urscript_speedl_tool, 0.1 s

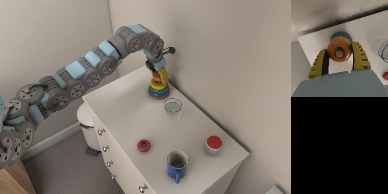R 51 838 889, 17 98 12, 59 0 -81, 65. Base. Camera 948, -1 74 67, 100 2 0

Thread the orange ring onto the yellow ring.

speedl(in_tool([-0.015, -0.003, 0.024, 0.00, 0.00, 0.00]), a=5)
rq_move(83)
set_base([0.000, 0.000, 0.00])
